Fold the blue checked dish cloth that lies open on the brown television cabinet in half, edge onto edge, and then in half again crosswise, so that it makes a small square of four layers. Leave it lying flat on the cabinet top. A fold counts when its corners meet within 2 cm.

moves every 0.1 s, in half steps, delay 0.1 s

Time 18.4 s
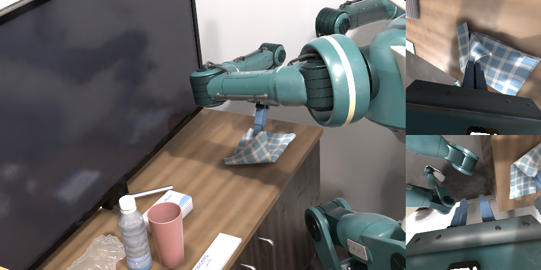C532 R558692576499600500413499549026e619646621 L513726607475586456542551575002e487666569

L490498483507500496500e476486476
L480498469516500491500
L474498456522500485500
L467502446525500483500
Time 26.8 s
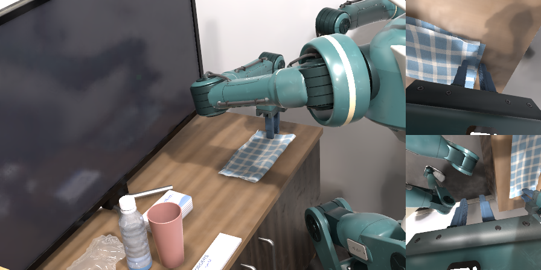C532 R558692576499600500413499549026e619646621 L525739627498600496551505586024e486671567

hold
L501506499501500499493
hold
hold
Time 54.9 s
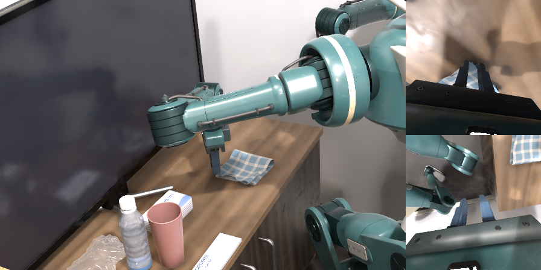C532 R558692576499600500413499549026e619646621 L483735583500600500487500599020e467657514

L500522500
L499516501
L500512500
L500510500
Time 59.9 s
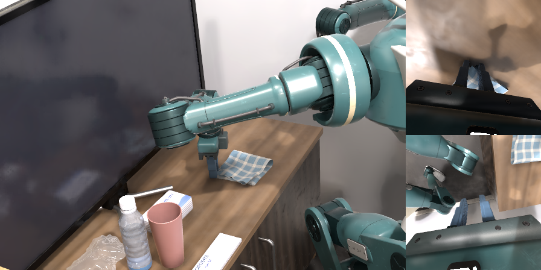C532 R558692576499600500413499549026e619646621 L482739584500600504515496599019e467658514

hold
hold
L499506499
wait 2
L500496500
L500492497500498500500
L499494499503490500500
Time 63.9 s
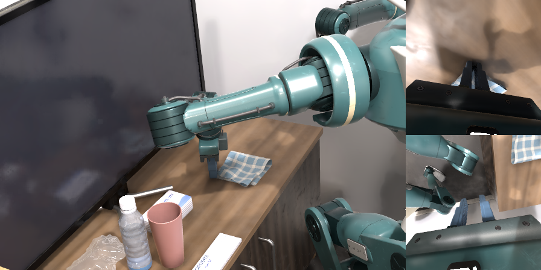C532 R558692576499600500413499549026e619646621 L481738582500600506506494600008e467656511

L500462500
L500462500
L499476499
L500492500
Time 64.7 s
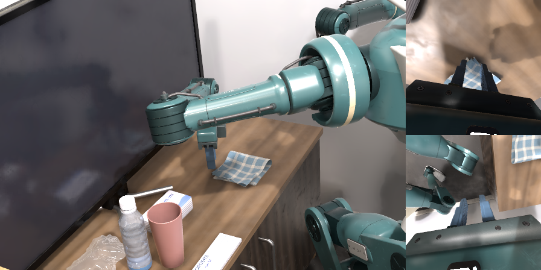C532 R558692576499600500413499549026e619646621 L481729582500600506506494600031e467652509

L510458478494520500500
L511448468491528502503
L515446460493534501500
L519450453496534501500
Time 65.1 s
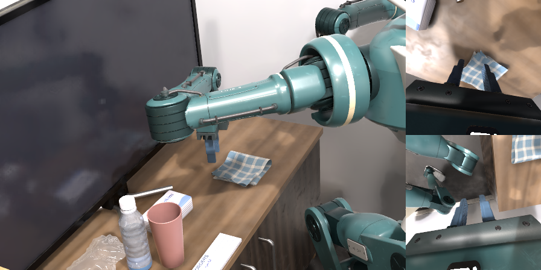C532 R558692576499600500413499549026e619646621 L484719577500600501523499597039e468649506

L522456450497534500500
L521462451499532499500
L516470461500526500500
L511480476500518500500
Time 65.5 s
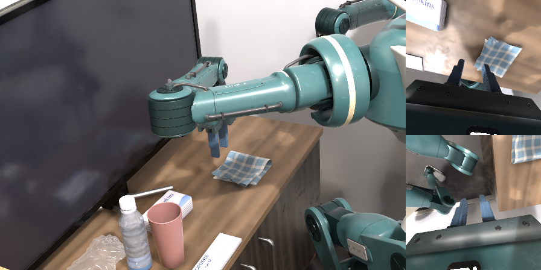C532 R558692576499600500413499549026e619646621 L488710567500600500546500589039e470641497

L506490489
hold
hold
hold
L499504501500508500533
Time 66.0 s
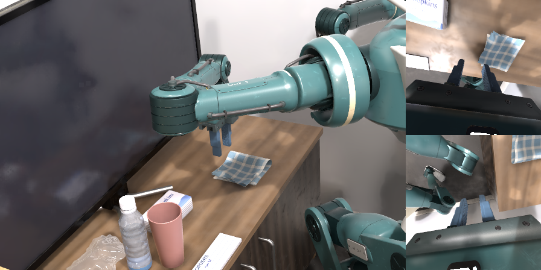C532 R558692576499600500413499549026e619646621 L489708565500600500551500586039e471638493

L500508503500518500500
L501514504500528500500
L500516506500534500500
L500518506500538500500
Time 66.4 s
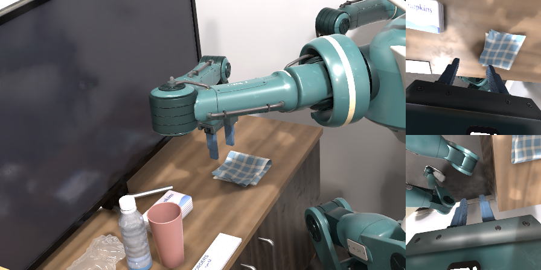C532 R558692576499600500413499549026e619646621 L489710565500600500561500579063e471639494

L501518507500540500500
L503518506500540500500
L500516506500538500500
L500516506500538500500
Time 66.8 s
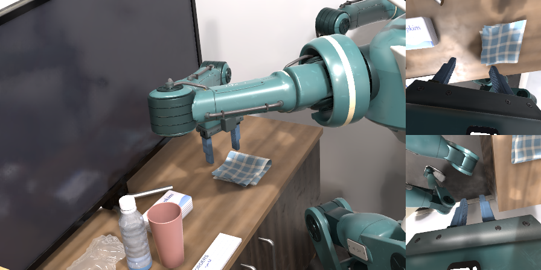C532 R558692576499600500413499549026e619646621 L490714567501600500581500558072e470641496

L501518507500538500500
L503518506500540500500
L501518507500540500500
L501518507500538500500
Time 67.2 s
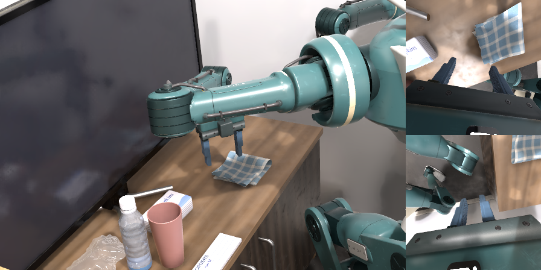C532 R558692576499600500413499549026e619646621 L490717568501600500595499532072e469642498

L501518504500538500500
L501516504501538501500
L501516507501538501500
L501518507500538500500
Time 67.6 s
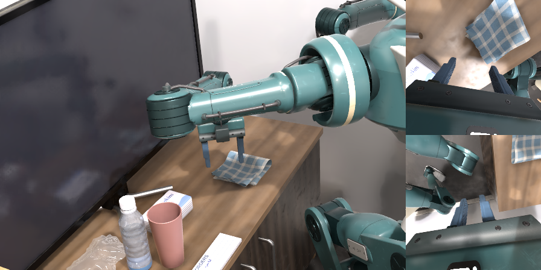C532 R558692576499600500413499549026e619646621 L490721569500600500600500504072e469644500

L500518506500540500500
L500522506500540500500
L501526507500538500500
L501530507500538500500
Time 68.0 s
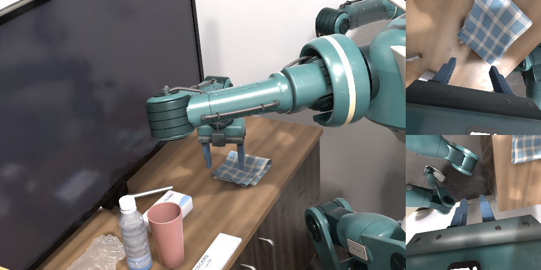C532 R558692576499600500413499549026e619646621 L490725570500600500597500474072e468647503

L501530504500536500500
L501526504500530500500
L500520503499522499500
L500510503500512500500
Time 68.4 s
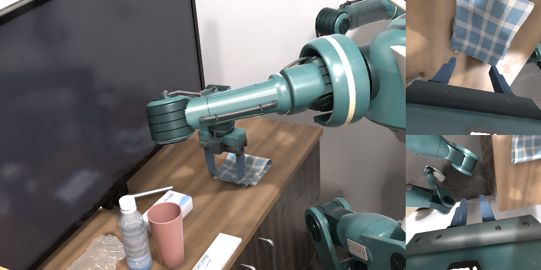C532 R558692576499600500413499549026e619646621 L490731571501600500587499450072e468650505

hold
hold
hold
L500506500
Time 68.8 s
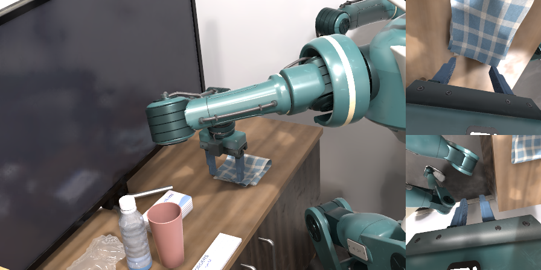C532 R558692576499600500413499549026e619646621 L490733572501600500584499446072e468651506

L500520500500496500500
L499530499
L499530499500496500500
L501524499
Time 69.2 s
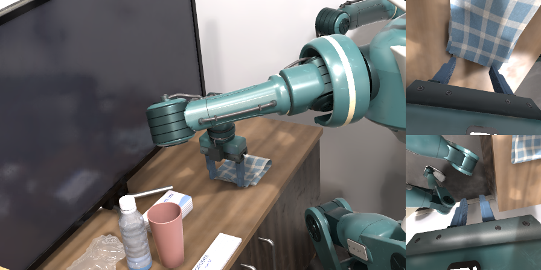C532 R558692576499600500413499549026e619646621 L490737572501600500585499447072e468652507

L500518500500498500500
L500516500
L500512500
L500510500
L500508500
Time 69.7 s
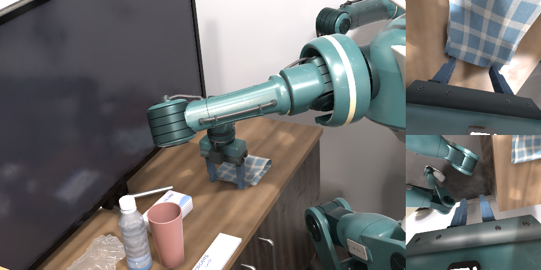C532 R558692576499600500413499549026e619646621 L490739572501600500586499448072e468653507

hold
L500506500
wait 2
L504506499500496500500
L509506498500492500507
L511506498500490500500
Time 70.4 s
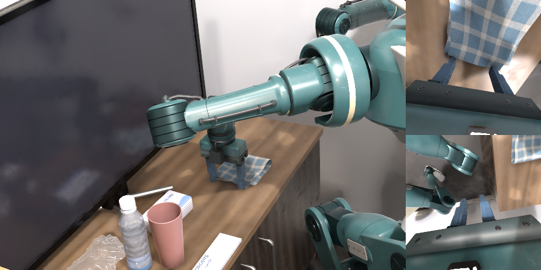C532 R558692576499600500413499549026e619646621 L490739572501600500586499450072e468653507

L511506498500490500514
hold
R500500500 L501506499499496501500
hold
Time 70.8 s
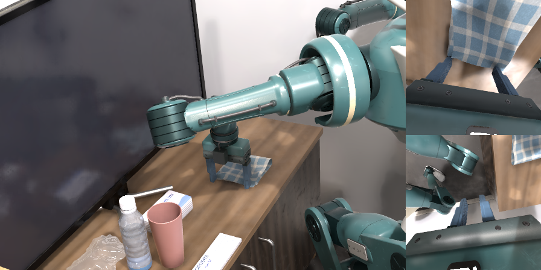C532 R558692576499600500413499549026e619646621 L492739572501600500589499455086e468653507

hold
L500500497
L500492497
L499472496
L496452496
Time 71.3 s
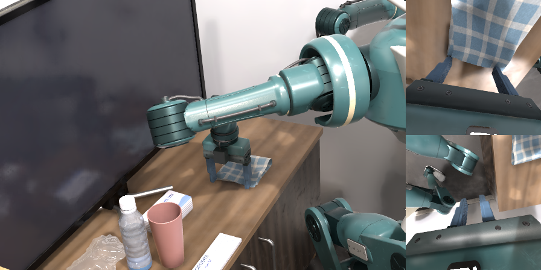C532 R558692576499600500413499549026e619646621 L492738571501600499589499455086e468653507

L489438485
L484430474
L478426461
L472428455499502499500
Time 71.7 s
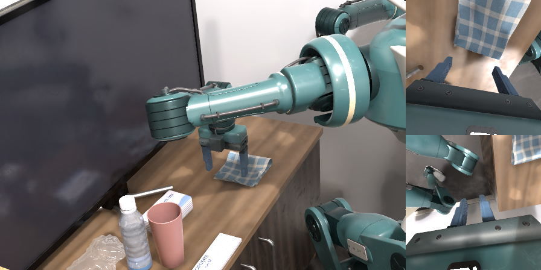C532 R558692576499600500413499549026e619646621 L490725568501600500590499456086e469645501

L470432452
L471438453
L476452462
L486468475
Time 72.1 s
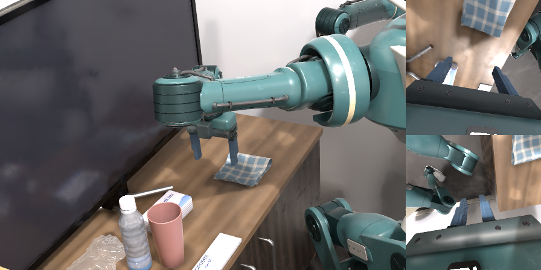C532 R558692576499600500413499549026e619646621 L484710558501600500589499455086e475631488

L492486488
L497496497
hold
hold
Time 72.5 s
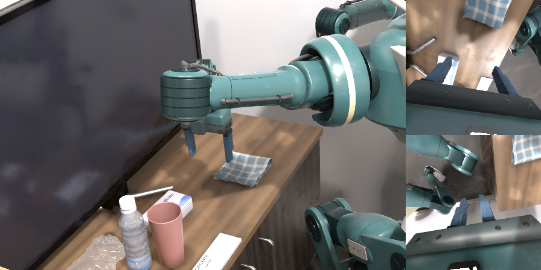C532 R558692576499600500413499549026e619646621 L482706555502600499589498455086e478627484

hold
hold
hold
hold
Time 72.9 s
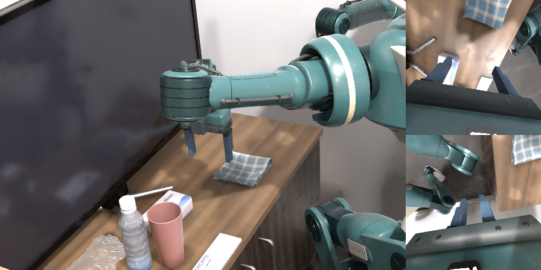C532 R558692576499600500413499549026e619646621 L482706555501600499589498455086e478627484

hold
hold
hold
hold
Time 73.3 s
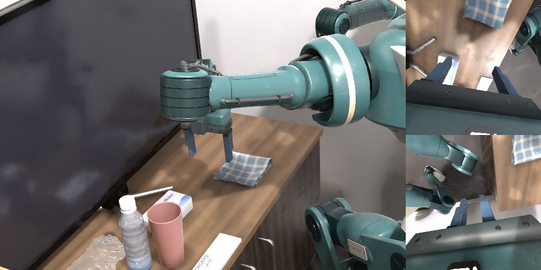C532 R558692576499600500413499549026e619646621 L482706555501600499589498455086e478627484

done
